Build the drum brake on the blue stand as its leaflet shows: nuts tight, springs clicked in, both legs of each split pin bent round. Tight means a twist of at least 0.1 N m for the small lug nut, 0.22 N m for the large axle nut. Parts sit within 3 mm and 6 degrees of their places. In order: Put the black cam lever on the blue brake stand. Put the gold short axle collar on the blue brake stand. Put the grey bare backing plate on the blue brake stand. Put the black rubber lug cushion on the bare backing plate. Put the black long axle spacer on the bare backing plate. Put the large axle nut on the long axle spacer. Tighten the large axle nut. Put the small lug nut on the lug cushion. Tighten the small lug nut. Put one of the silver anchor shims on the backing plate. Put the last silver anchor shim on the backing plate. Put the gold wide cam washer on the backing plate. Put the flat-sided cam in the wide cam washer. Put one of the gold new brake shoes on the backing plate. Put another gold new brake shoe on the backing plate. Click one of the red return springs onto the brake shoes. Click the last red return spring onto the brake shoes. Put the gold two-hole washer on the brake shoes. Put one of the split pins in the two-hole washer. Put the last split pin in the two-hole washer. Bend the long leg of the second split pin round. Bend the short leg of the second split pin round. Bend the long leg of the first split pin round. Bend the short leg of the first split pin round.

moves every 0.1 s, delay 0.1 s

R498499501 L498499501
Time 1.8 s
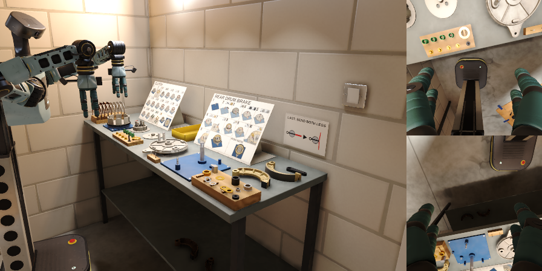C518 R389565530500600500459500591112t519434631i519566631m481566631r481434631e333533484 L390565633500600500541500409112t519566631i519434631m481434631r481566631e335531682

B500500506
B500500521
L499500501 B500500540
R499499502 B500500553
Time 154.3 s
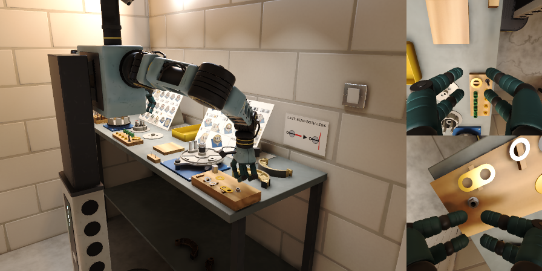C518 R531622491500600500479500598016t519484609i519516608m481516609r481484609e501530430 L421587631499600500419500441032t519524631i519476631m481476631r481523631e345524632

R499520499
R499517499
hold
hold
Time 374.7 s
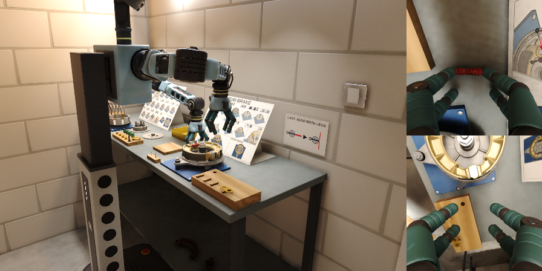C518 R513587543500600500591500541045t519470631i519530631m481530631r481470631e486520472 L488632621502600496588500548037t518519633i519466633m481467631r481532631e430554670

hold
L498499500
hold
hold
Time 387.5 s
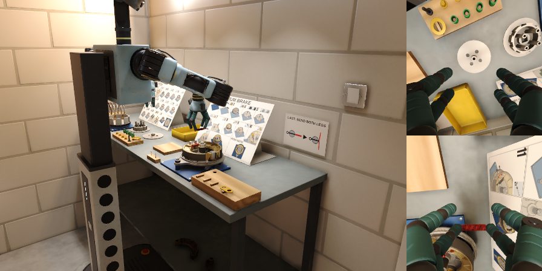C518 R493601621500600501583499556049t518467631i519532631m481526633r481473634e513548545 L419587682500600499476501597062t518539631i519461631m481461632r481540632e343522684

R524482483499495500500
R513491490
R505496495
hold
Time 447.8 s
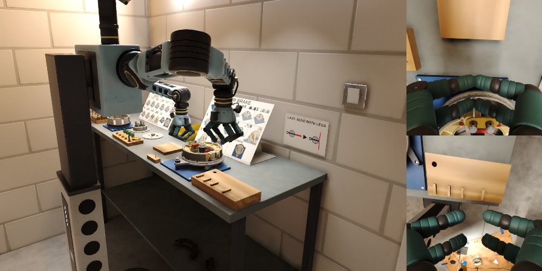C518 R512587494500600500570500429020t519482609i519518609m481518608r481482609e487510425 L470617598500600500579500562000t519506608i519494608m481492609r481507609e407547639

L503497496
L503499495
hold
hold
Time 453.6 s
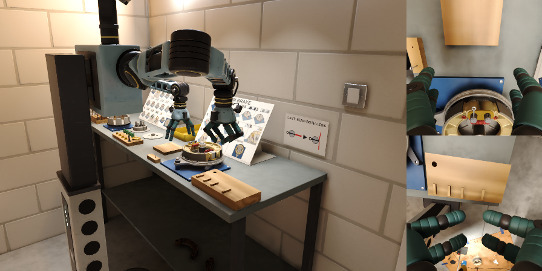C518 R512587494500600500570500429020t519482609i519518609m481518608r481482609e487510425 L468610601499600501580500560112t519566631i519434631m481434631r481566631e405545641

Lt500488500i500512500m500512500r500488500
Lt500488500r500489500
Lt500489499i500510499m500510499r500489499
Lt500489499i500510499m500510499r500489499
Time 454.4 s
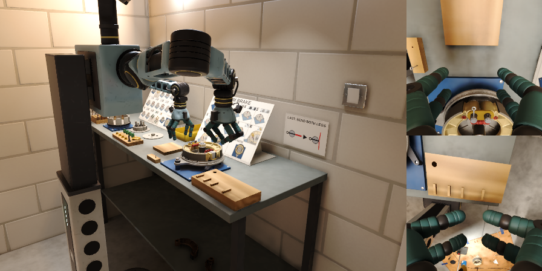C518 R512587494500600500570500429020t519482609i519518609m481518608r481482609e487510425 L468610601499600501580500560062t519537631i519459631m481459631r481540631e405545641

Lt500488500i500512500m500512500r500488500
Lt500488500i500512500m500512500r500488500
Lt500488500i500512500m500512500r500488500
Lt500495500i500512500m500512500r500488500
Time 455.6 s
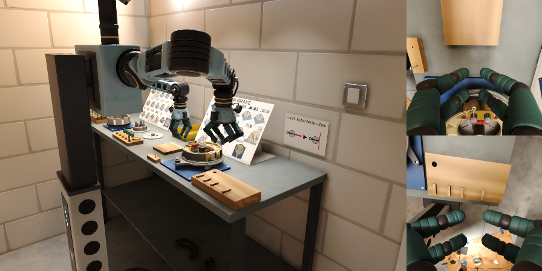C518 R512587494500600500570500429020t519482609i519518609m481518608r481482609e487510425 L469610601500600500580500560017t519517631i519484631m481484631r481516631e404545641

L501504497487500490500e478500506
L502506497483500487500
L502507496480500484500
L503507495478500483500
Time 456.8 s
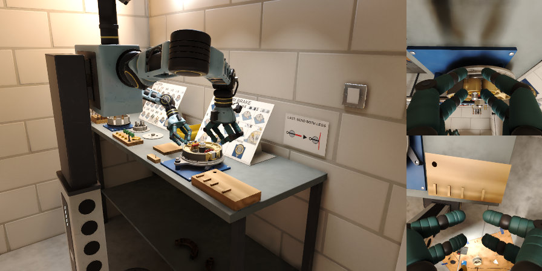C518 R512587494500600500570500429020t519482609i519518609m481518608r481482609e487510425 L473616595543569442580501560019t519518631i519483631m481482631r481517631e380551642

hold
hold
L500501500499500498500
hold
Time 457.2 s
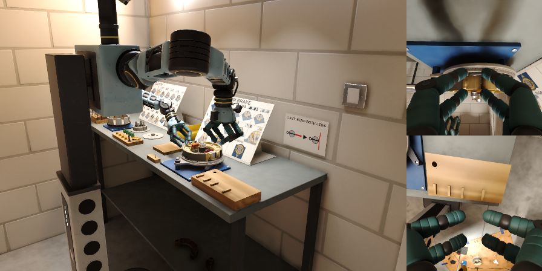C518 R512587494500600500570500429020t519482609i519518609m481518608r481482609e488510425 L474617594546565439580500560019t519518631i519483631m481482631r481517631e378553641

hold
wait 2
Lt500495500i500504500m500505500r500495500
hold
Lt500495500i500504500m500505500r500494500
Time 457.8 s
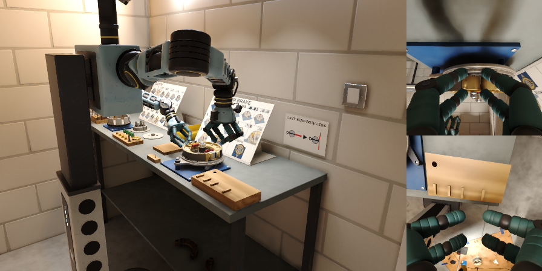C518 R512587494500600500570500429020t519482609i519518609m481518608r481482609e488510425 L474617594546564439580500560013t519514631i519485631m481485631r481514631e378553641

Lt500495500i500504500m500505500r500494500
Lt500495500i500504500m500505500r500494500
Lt500495500i500504500m500505500r500494500
Lt500495500i500504500m500505500r500495500
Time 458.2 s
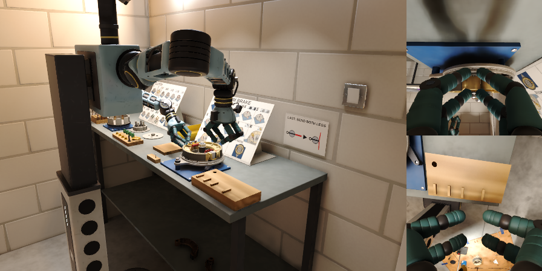C518 R512587494500600500570500429020t519482609i519518609m481518608r481482609e488510425 L474617594546564439580500560003t519508631i519489631m481491631r481508631e378553641

Lt500496500i500504500m500505500
Li500504500
Lt500499500i500503500m500502499r500498499
L500499498t500496498i500506498m500507497r500492497
L501499496t500492496i500511495m500513494r500486494
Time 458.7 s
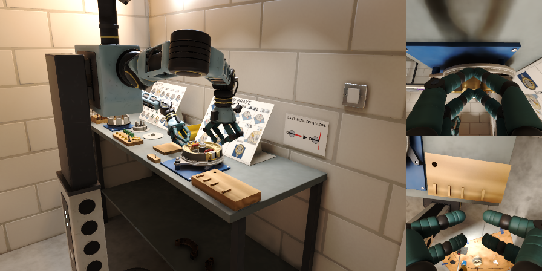C518 R512587494500600500570500429020t519482609i519518609m481518608r481482609e488510425 L474617594546564439580500560000t519506632i519492632m481493632r481507632e378553641

L503499493t500488494i500516491m500518491r500481490
L504499492
L505500492
L504500494i500515492
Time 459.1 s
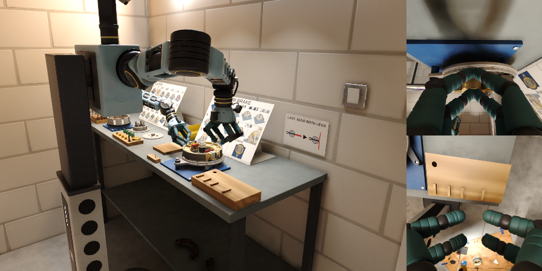C518 R512587494500600500570500429020t519482609i519518609m481518608r481482609e488510425 L475617592546564439580500560000t519504631i519493631m481494631r481505631e380554641

L502500496
hold
hold
hold
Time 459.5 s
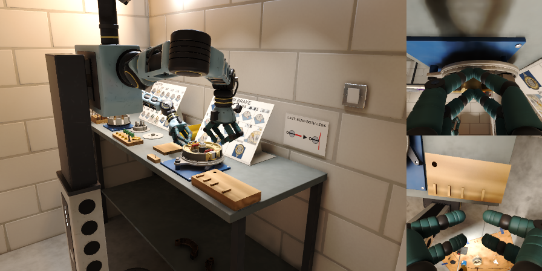C518 R512587495500600500570500429020t519482609i519518609m481518608r481482609e488510425 L476617591546564439580500560000t519504631i519493631m481494631r481505631e381554641

hold
L496498504t500492496i500513493m500515492r500485492
L491498508500499501500t500500498i500504497m500504496r500496496
L486497508501495508500t500510500i500493500m500493499r500508499
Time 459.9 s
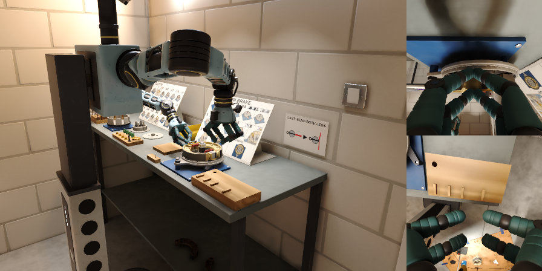C518 R512587494500600500570500429020t519482609i519518609m481518608r481482609e487510425 L476617592546564439580500560000t519504631i519493631m481494631r481505631e380554641

L482496503502491517500t500513501i500490501m500489500r500512500
L480495496504486527500
L479495492505482533500
L479495490506480537500i500497500m500497500
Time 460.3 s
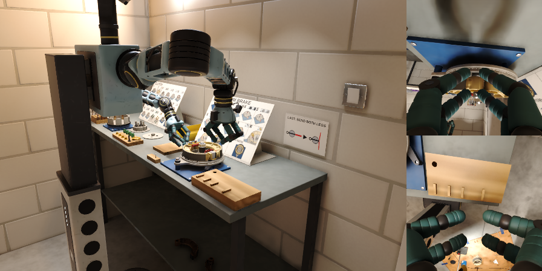C518 R512587494500600500570500429020t519482609i519518609m481518608r481482609e488510425 L470616593539574445572513568016t519516631i519485631m481485631r481515631e380549643

L479495489506478539500
L478495490506478540500
L478495489506478540500
L478495489506479540500e536498498
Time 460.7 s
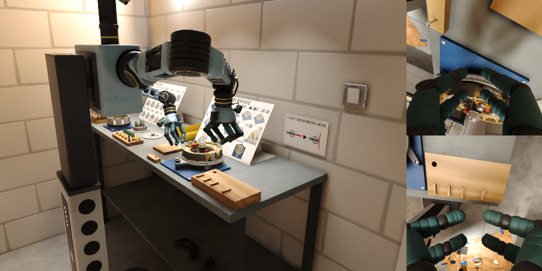C518 R512587494500600500570500429020t519482609i519518609m481518608r481482609e488511425 L463615590516588456544533583019t519517631i519483631m481483631r481517631e387547643

L478496489506479540500e537499496
L478496489506479540500e537500494
L478496489506479540500
L477497489505479540500
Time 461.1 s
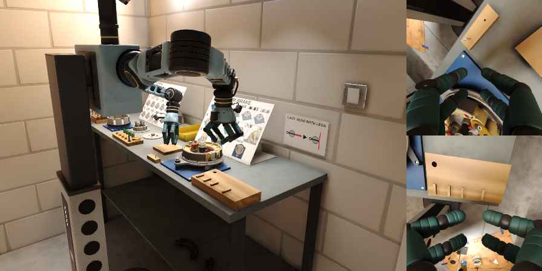C518 R512587494500600500570500429020t519482609i519518609m481518608r481482609e488510425 L456614587487592462507539592019t519517631i519483631m481483631r481517631e398547642

L477497489505479540500
L477499489505479540500
L477500489506479540500
L477502490506479540500
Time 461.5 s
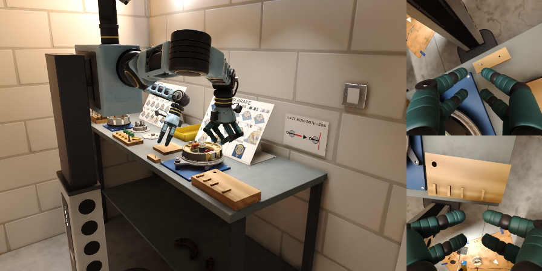C518 R512587494500600500570500429020t519482609i519518609m481518608r481482609e488510425 L448613583457581460470529591019t519517631i519483631m481483631r481517631e406550639

L478504490505480538500
L481510492504483532500
L485514494503487524500
L490513496502492514500
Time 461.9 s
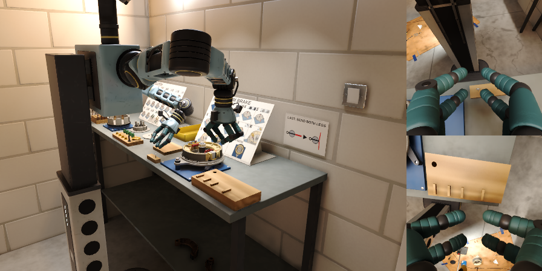C518 R512587494500600500570500429020t519482609i519518609m481518608r481482609e487510425 L441615580437562453444506583019t519517631i519483631m481483631r481517631e410554635

hold
hold
hold
hold
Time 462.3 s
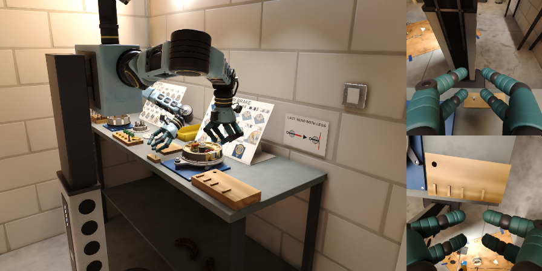C518 R512587494500600500570500429020t519482609i519518609m481518608r481482609e487510425 L440617579435557451440500580019t519517631i519483631m481483631r481517631e410556634

L499504500
L499509500
L499512500
L499512500
L498511500
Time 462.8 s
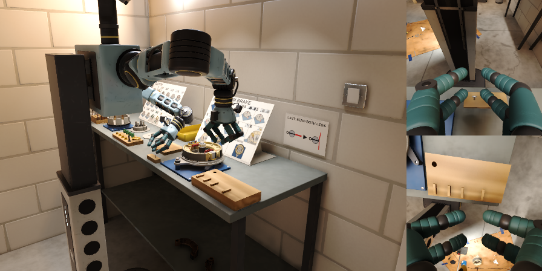C518 R512587494500600500570500429020t519482609i519518609m481518608r481482609e488510425 L440620579435557451440500580019t519517631i519483631m481483631r481517631e411557633

L498509500
L498506500
hold
L499501500
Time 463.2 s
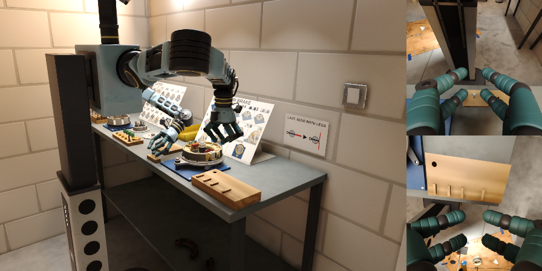C518 R512587494500600500570500429020t519482609i519518609m481518608r481482609e488510425 L439623579435557451440500580019t519517631i519483631m481483631r481517631e411558632

hold
hold
Lt500494500i500505500m500505500r500494500
hold
Lt500494500i500505500r500494500
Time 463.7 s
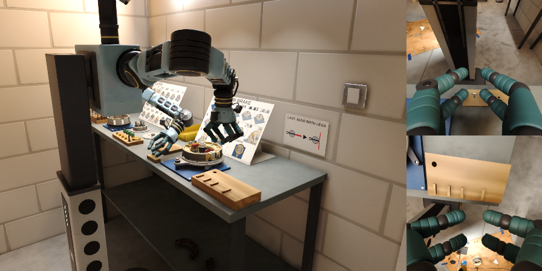C518 R512587494500600500570500429020t519482609i519518609m481518608r481482609e488510425 L440623579435557451440500580010t519512631i519486631m481486631r481513631e411558632

Lt500494500i500505500m500505500r500494500
Lt500494500i500505500m500505500r500494500
Lt500494500i500505500m500501500r500499500
Li500505500m500499500
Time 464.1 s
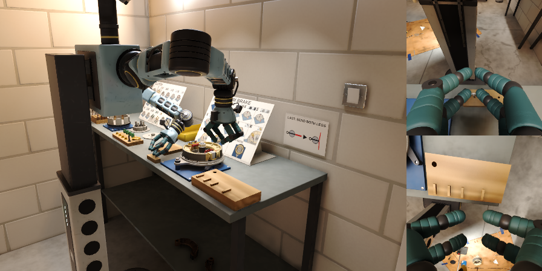C518 R512587494500600500570500429020t519482609i519518609m481518608r481482609e488510425 L440623579435557451440500580000t519506632i519491631m481488632r481511632e411558632

Li500505500
Lt500496498i500505498m500507498r500491497
Lt500493496i500509495m500513495r500487495
Lt500492496i500510494m500514495r500486494
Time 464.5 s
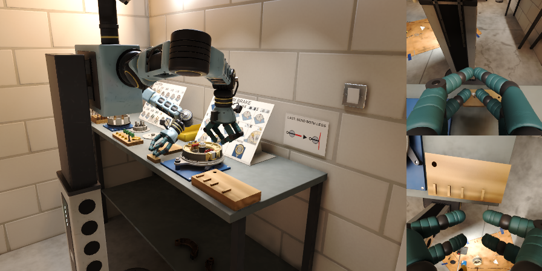C518 R512587494500600500570500429020t519482609i519518609m481518608r481482609e488510425 L440623579435557451440500580000t519504631i519493631m481488631r481509632e411558632

Lm500513494
Li500510495
hold
hold
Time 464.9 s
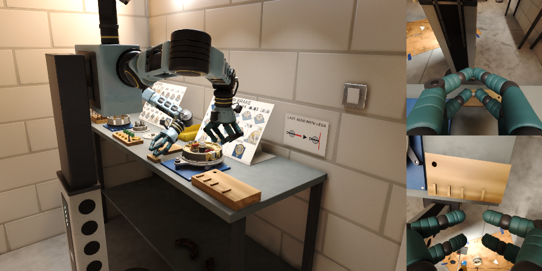C518 R512587494500600500570500429020t519482609i519518609m481518608r481482609e488510425 L440623579435557451440500580000t519504631i519493631m481489631r481509632e411558632

hold
L498500501
hold
hold
hold
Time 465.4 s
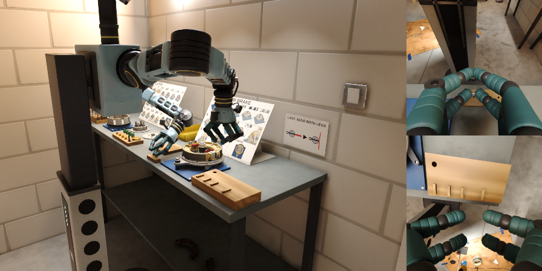C518 R512587494500600500570500429020t519482609i519518609m481518608r481482609e488510425 L439623579435557451440500580000t519504631i519493631m481489631r481509632e411558632

hold
L499498500
L499496500
L499493500
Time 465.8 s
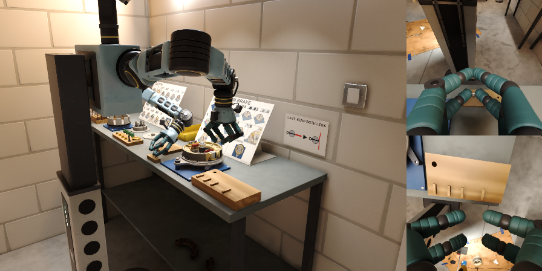C518 R512587494500600500570500429020t519482609i519518609m481518608r481482609e488510425 L439622579435557451440500580000t519504631i519493631m481489631r481509632e411558632

L498491500
L498488500
L498487500
L499490500
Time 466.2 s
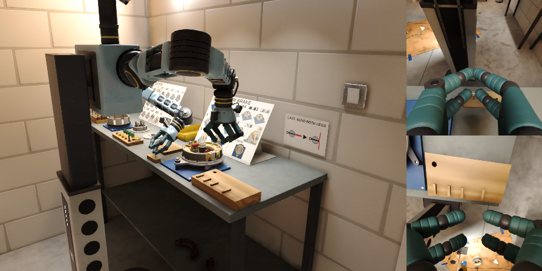C518 R512587494500600500570500429020t519482609i519518609m481518608r481482609e488510425 L439619579435558451440500580000t519504631i519493631m481489631r481509632e410556633

hold
hold
hold
hold
L501486502500502497500t500493496i500511494m500514494r500485493
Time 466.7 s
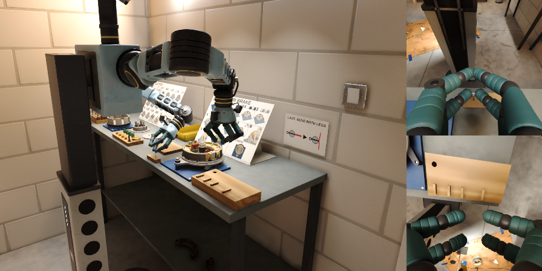C518 R512587494500600500570500429020t519482609i519518609m481518608r481482609e488510425 L439618579435557451440500580000t519504631i519493631m481489631r481509632e410556634

L503474505499505492500i500512494
L509467511498512483500
L514469516496519474500
L519477520495524468500
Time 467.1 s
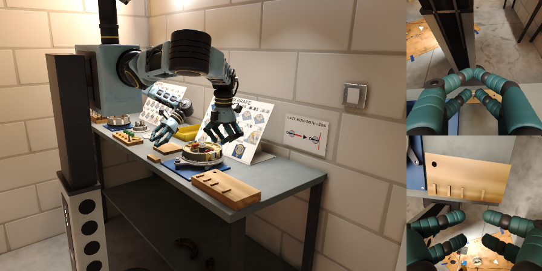C518 R512587494500600500570500429020t519482609i519518609m481518608r481482609e488510425 L442610582439566456449510585000t519504630i519493630m481489631r481509632e409551637

L521484522495526465500
L522492522495527463500
L522496523495527462500
L521499523495527462500
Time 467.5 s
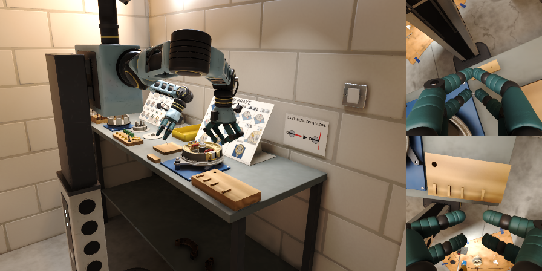C518 R512587494500600500570500429020t519482609i519518609m481518608r481482609e488510425 L451606590462586467488531594000t519504630i519493630m481489631r481509632e405546641

L521501524495527462500
L520503524495527462500
L521504524495527462500
L521504524495527462500
